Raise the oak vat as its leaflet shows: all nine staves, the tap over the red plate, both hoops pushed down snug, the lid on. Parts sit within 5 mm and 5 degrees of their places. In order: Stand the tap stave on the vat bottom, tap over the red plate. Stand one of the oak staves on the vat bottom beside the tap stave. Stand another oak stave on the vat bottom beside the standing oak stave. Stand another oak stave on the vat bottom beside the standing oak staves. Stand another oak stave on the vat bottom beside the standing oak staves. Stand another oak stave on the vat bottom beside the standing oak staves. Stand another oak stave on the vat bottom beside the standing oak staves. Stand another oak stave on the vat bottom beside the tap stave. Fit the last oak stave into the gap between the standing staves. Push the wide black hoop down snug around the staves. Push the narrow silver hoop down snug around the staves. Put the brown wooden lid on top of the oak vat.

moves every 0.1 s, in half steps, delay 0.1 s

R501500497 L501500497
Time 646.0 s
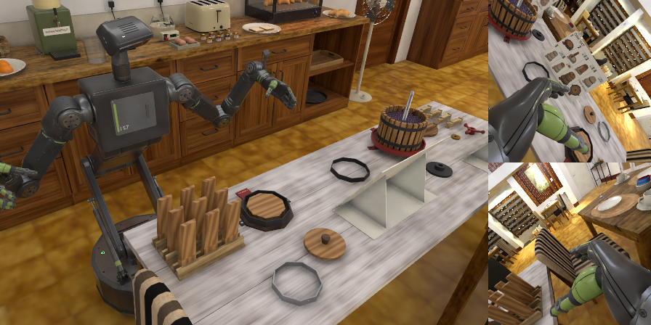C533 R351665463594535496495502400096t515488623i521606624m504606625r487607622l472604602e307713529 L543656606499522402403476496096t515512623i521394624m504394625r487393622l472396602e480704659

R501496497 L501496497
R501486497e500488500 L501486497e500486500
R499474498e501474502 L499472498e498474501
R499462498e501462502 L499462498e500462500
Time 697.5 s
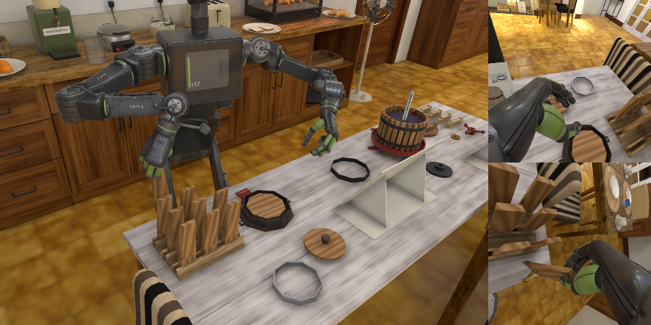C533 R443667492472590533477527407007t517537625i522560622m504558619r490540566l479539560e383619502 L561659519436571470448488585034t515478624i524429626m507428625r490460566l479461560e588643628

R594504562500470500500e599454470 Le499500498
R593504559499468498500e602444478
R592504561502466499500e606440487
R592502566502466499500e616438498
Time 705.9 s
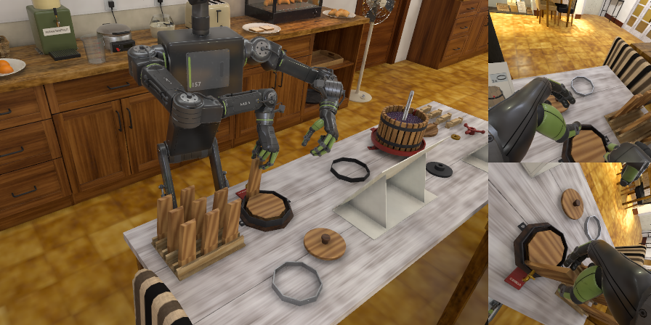C533 R520684533456590499561529426034t515522624i523571626m506571625r490540566l479539560e462625510 L561659519436571470448488585034t515478624i524429626m507428625r490460566l479461560e588643627

R492460497 L463500486500498500500
R480444476505502491500 L436504476
R467440451510504482500 L417508468500498500500
R451450426513504474500 L406508462499496498500
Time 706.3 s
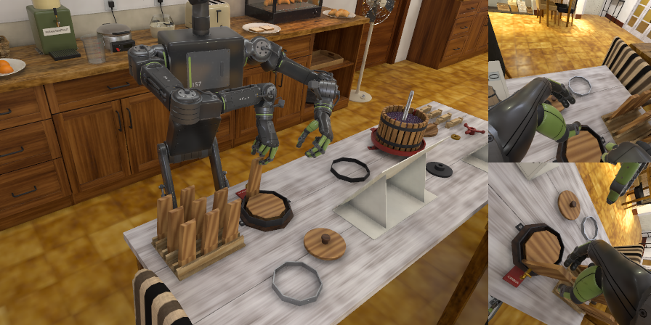C533 R519677531458591500561528426034t515523624i523571626m506571625r490540566l479539560e459620507 L554660516436571470447488584034t515478624i524429626m507428625r490460566l479461560e587647623

R440464413516506468500 L402508459
R434472409517506466500 L403510461500496500500
R434474409517506466500e347510473 L404512463500496500500
R438476407518506468500 L407514465500496500500
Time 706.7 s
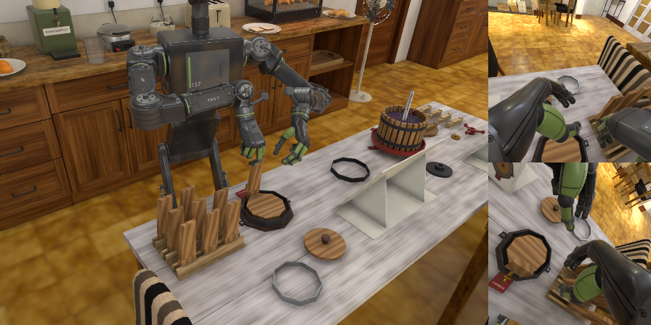C533 R509668514479597512564523427034t515523624i523571626m506571625r490540566l479539560e431621496 L534662507437571468445488583034t515478624i524429626m507428625r490460566l479461560e580657607

R440474407518506468500 L411516464500496500500
R440476407517508466500 L414520460500496500500
R440476407517508466500 L413522458
R441476408517506466500 L412524461500496500500
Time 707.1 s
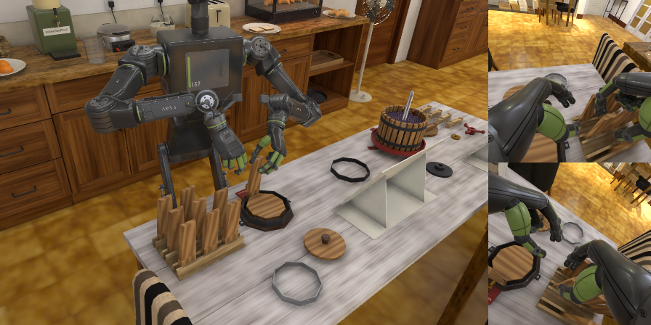C533 R497663494505597525565516426034t515523624i523571626m506571625r490540566l479539560e402623496 L515666498438571466443488581034t515478624i524429626m507428625r490460566l479461560e568665592

R442476408517506466500 L415522462e437518443
R443480405516506468500 L425520466e444510451
R443480403516506468500 L438516471499498498500e450506459
R442482408515506469500 L453512480
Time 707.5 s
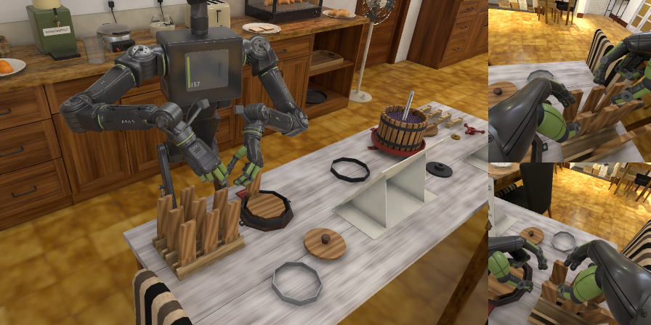C533 R485659474529588537565510425034t515523624i523571626m506571625r490540566l479539560e384626502 L497671490439571466441488580034t515478624i524429626m507428625r490460566l479461560e555669580

R443484414514506472500 L471508489
R450488424512504477500 L486504498
R459492435510504482500
R472494453507502486500
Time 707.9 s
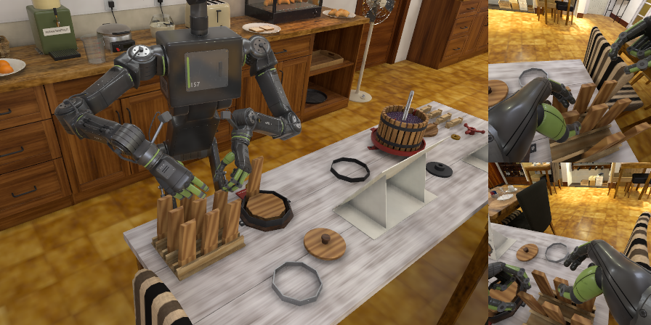C533 R473655455548576544564504423034t515523624i523571626m506571625r490540566l479539560e381630505 L489674486439572465441489580034t515478624i524429626m507428625r490460566l479461560e549671577

R482496471503502492500
R492496488501502497500e505498498
Re503494497
R501496502500500500500
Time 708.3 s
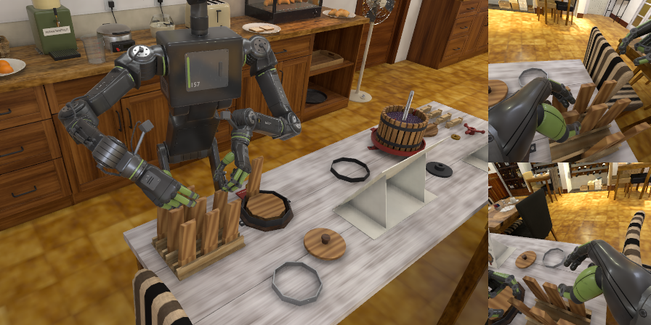C533 R469654447554571546563503422034t515523624i523571626m506571625r490540566l479539560e383631504 L489674486439571465441489580034t515478624i524429626m507428625r490460566l479461560e549671577

hold
R502498504
hold
hold
R502496505 L503496503
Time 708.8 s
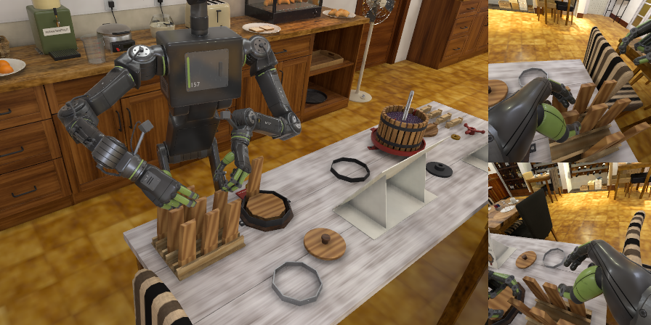C533 R469654447554571546563503422034t515523624i523571626m506571625r490540566l479539560e383630504 L489674486439571465441489580034t515478624i524429626m507428625r490460566l479461560e549671577

R505496506
L503498503
hold
L502498504
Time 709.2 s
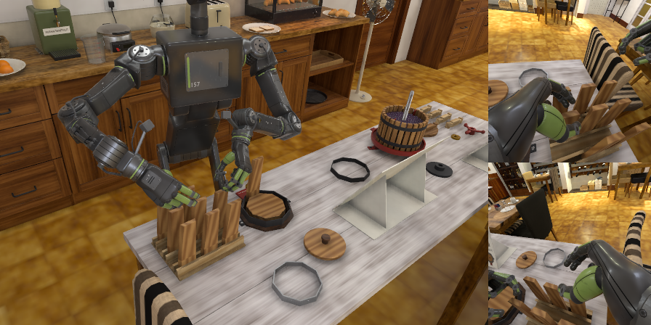C533 R469654447554571546563503422034t515523624i523571626m506571625r490540566l479539560e383630504 L490674486439571465441489580034t515478624i524429626m507428625r490460566l479461560e549671577

hold
L502502504
L499514503500498500500
L498528501
L498536501
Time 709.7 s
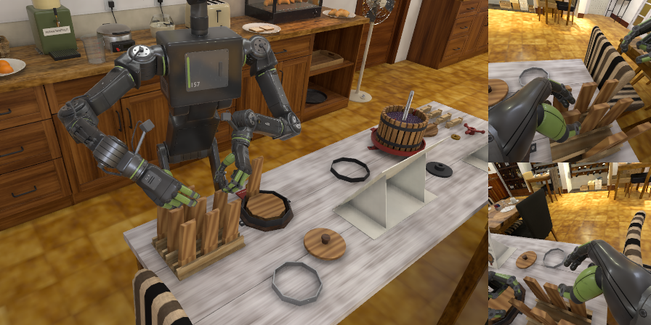C533 R470654447554571546563503422034t515523624i523571626m506571625r490540566l479539560e383630504 L490676486440571465440489579034t515478624i524429626m507428625r490460566l479461560e549671577

L500536500
L499532503
L499524503
L501512502
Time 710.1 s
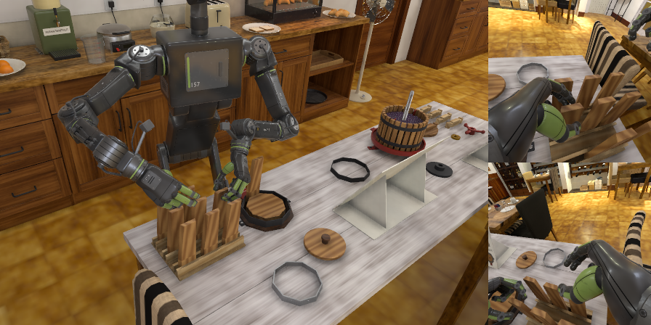C533 R469654447554571546563503422034t515523624i523571626m506571625r490540566l479539560e383630504 L489684486440572465440488579034t515478624i524429626m507428625r490460566l479461560e547674580

hold
L502498504
hold
Lt501493501i498503501m498504501
Lt500493501i499507499m498507498
Lt500492500i499507498m498507497
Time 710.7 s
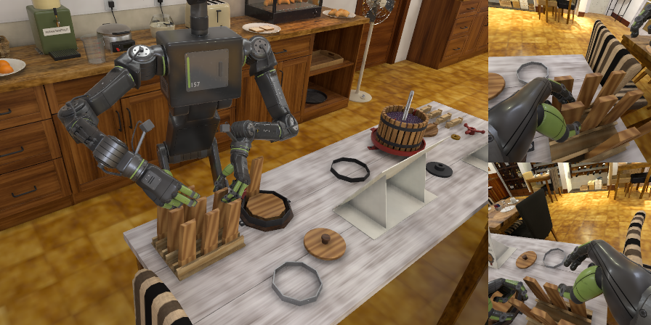C533 R469654447554571546563503422034t515523624i523571626m506571625r490540566l479539560e383630504 L489685486440572465440489579032t515476624i523429626m506429625r490460566l479461560e547674581

Lt500491499i500507498m499507497
Lt501490499i499507498m499507497
Lt501491499i499507498m500507497
Lt501491499i499507498m500507497
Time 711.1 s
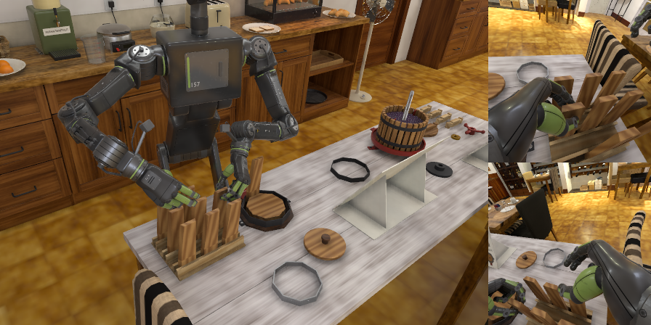C533 R469654447554571546563503422034t515523624i523571626m506571625r490540566l479539560e383630504 L489685486440572465440489579012t516465624i522439624m504439622r490460566l479461560e547674581

Lt501489498i500507498m501507497
Lt501487497
Lt500486496m501506497
Lt500485495i499506497
hold
Lt500486496
L501496502
L501492502
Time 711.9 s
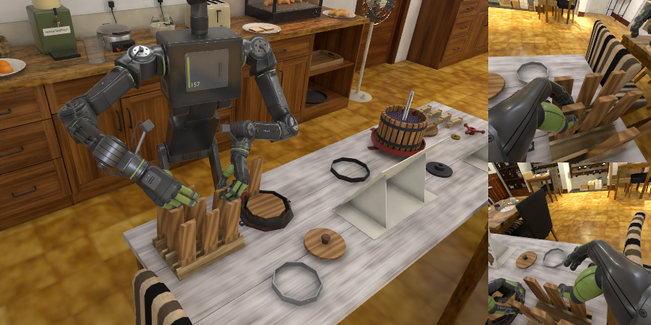C533 R469654447554571546563503422034t515523624i523571626m506571625r490540566l479539560e383630504 L489685486440572465440488579008t516464625i522441623m505441621r490460566l479461560e547674581

L501486502
L503480501498500501500
L503474501e508488488
L502462504
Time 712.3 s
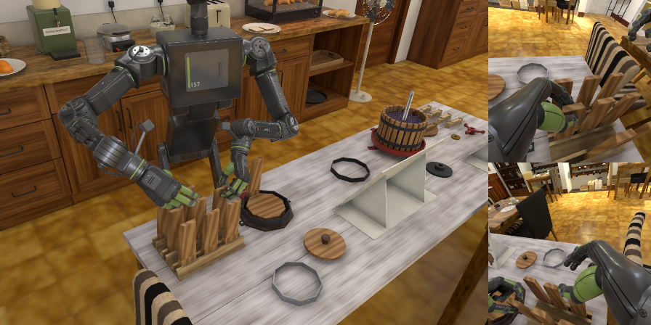C533 R469654447554571546563503422034t515523624i523571626m506571625r490540566l479539560e383630504 L489682486439571465440488579008t515464625i522441623m505441621r490460566l479461560e547674580

L502454504
L501460502
L499470503
L500484504
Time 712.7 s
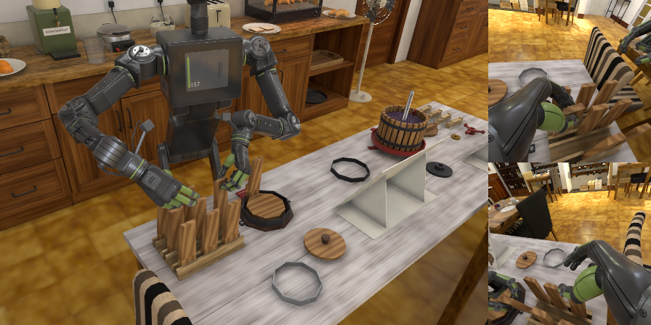C533 R470654447554571546563503422034t515523624i523571626m506571625r490540566l479539560e383630504 L489674486439571464440489579008t515464625i522441623m505441620r490460566l479461560e548671577

L502492504
hold
hold
L516494510500504500500
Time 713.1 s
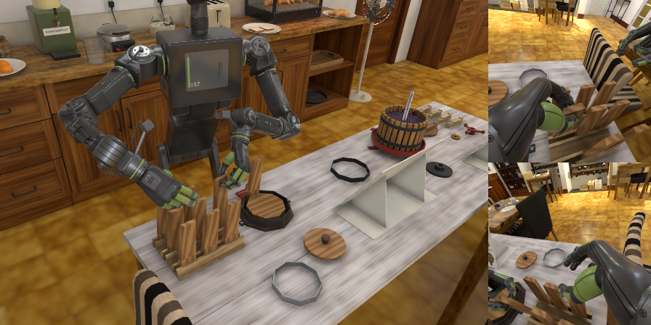C533 R469654447554571546563503422034t515523624i523571626m506571625r490540566l479539560e383630504 L489673486439571464440489579008t515464625i522441623m505442620r490460566l479461560e548671576

L532492523500508500500
L559486537500514500500
L576484547500518500500e578476550
L590482553500522500500
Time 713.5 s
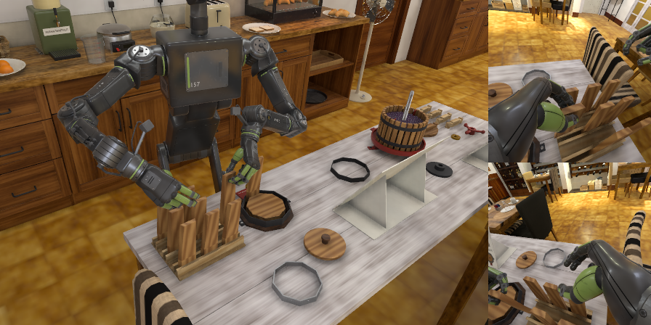C533 R469654447554571546563503422034t515523624i523571626m506571625r490540566l479539560e383630504 L498671491437571469446489583008t515464625i522441623m505442620r490460566l479461560e555670581

L592482557503526501500
L583488566503530501500
L571492573501536502500
R499498503 L563498581501538502500
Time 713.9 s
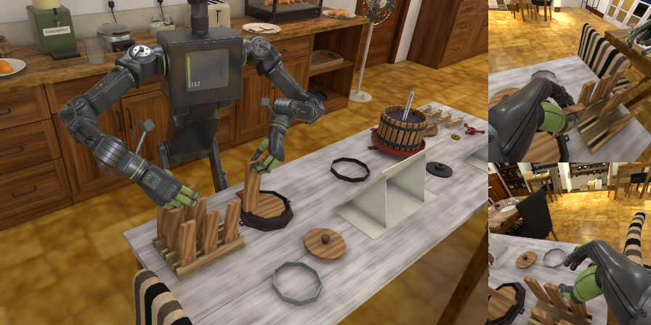C533 R470654447554571546563503422034t515523624i523571626m506571625r490540566l479539560e383630504 L516669504432572483464488592008t515464626i522441623m505442620r490460566l479461560e573662596

L561498584500538500500
L561498584502538499500
L560496583503538501500
L550504585501532502500
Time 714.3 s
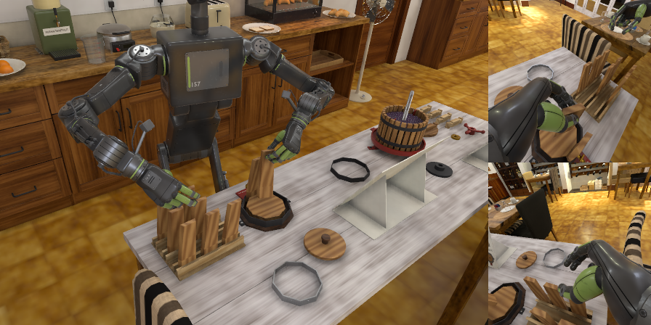C533 R470654447554571546563503422034t515523624i523571626m506571625r490540566l479539560e383630504 L529669523430572503490487599008t515464626i522441623m505442620r490460566l479461560e584651614

L536512585501524502500
L513516571
L494516549
L484516518
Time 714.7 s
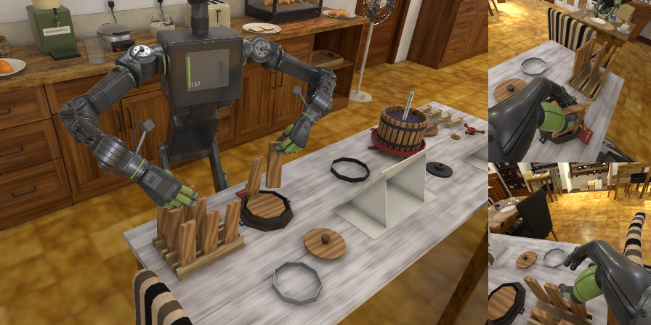C533 R470654448554571546563503422034t515523624i523571626m506571625r490540566l479539560e383630504 L535671539431571512504487599008t515464626i522441623m505442620r490460566l479461560e588643630

L484514494502502499500
L489508490
hold
hold
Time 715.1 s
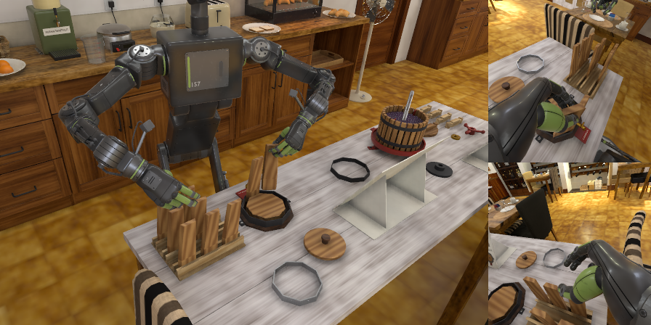C533 R470654447554571546563503422034t515523624i523571626m506571625r490540566l479539560e383630504 L532674539431571514505486599008t515464626i522441623m505442620r490460566l479461560e587644630

hold
hold
hold
L498498501
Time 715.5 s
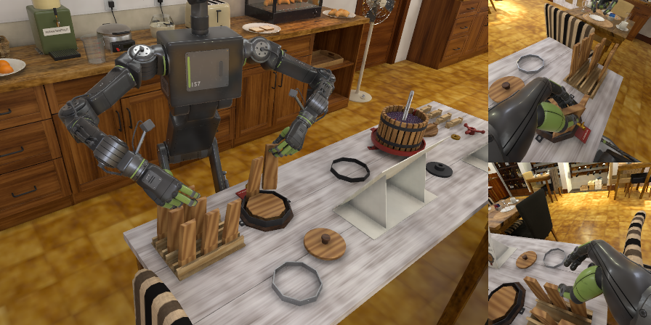C533 R470654448554571546563503422034t515523624i523571626m506571625r490540566l479539560e383630504 L532674539431571514505486599008t515464626i522441623m505442620r490460566l479461560e587644630

hold
hold
hold
L497500499500502500500
L496504495501504502500
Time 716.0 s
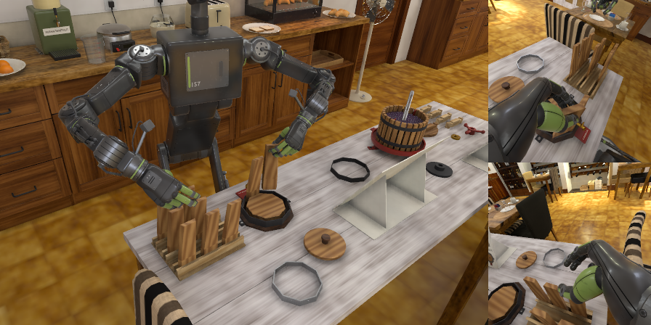C533 R470654447554571546563503422034t515523624i523571626m506571625r490540566l479539560e383630504 L532674539431571514505486599008t515464626i522441623m505442620r490460566l479461560e587644630

L496506491503506503500
L496506491503508503500
L495506494503508503500
L494508496503508503500
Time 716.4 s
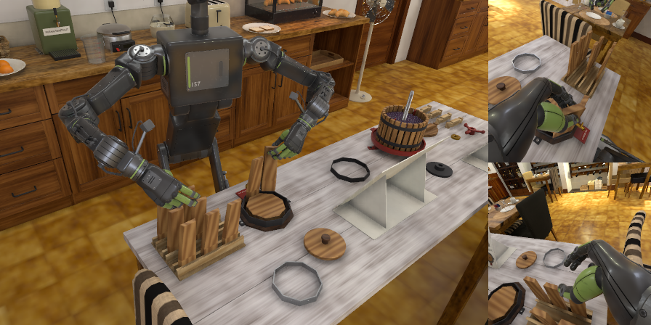C533 R470654447554571546563503422034t515523624i523571626m506571625r490540566l479539560e383630504 L531676537431570518510484598008t515464626i522441623m505442620r490460566l479461560e586647626

L494508496503506503500
L497508497503504501500
L497508499
L499510503
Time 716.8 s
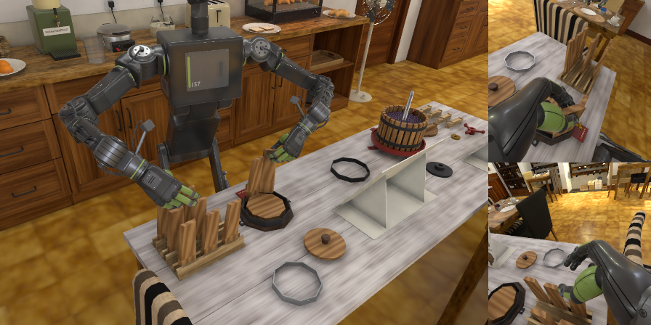C533 R470654447554571546563503422034t515523624i523571626m506571625r490540566l479539560e383630504 L530678536430568523514482597008t515464626i522441623m505442620r490460566l479461560e585650622

L499510503
L499510503
L498510501
L498510501
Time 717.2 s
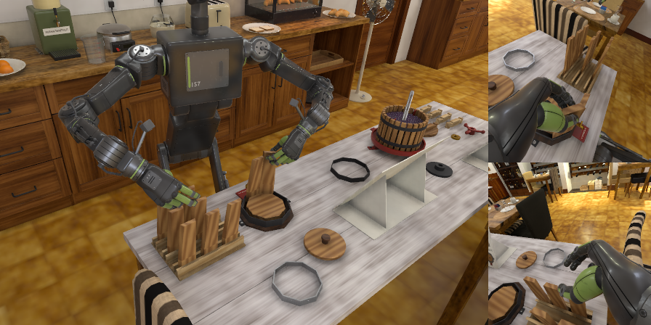C533 R470654447554571546563503422034t515523624i523571626m506571625r490540566l479539560e383630504 L530680536430568523515482597008t515464626i522441623m505442620r490460566l479461560e585651622

L498510501
L499510503
L499510503
L499510503
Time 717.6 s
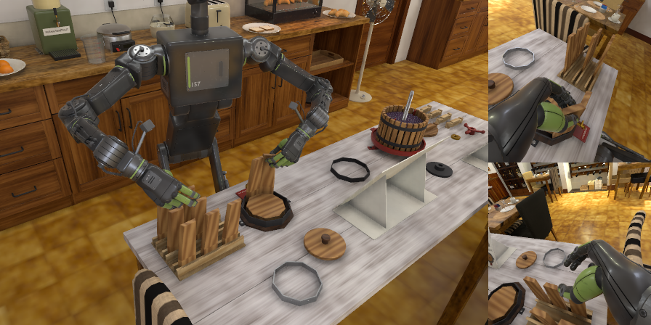C533 R470654447554571546563503422034t515523624i523571626m506571625r490540566l479539560e383630504 L530683536430568523514482597008t515464626i522441623m505442620r490460566l479461560e584652623

L498510501
L500508500
L499498503
L500496504
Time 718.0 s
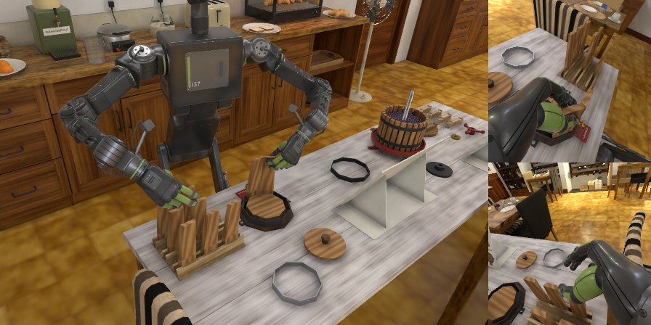C533 R470654447554571546563503422034t515523624i523571626m506571625r490540566l479539560e383630504 L530685535430568523514482597008t516464626i522441623m505442620r490460566l479461560e584653623

hold
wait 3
L500498500t500487496m500505498
Lt500494498i500502499m500502499
L500496500t500501500i500499500m500499500
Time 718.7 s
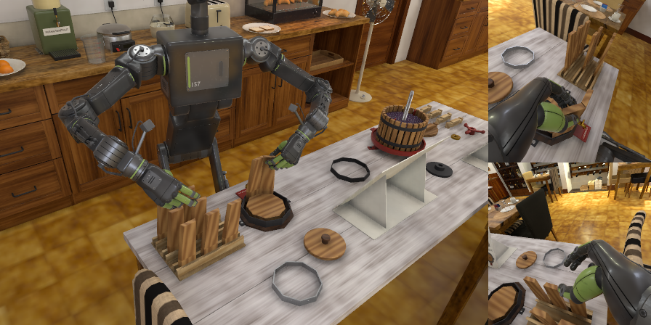C533 R470654447554571546563503422034t515523624i523571626m506571625r490540566l479539560e383630504 L530685536430568523514482597008t515464626i522441623m505442620r490460566l479461560e584652623

Lt500502500i500497500m500497500
Lt500504500i500496501m500496501
L499496503t500516499i500488502m500487503
Lt500513499i501489502m501488503
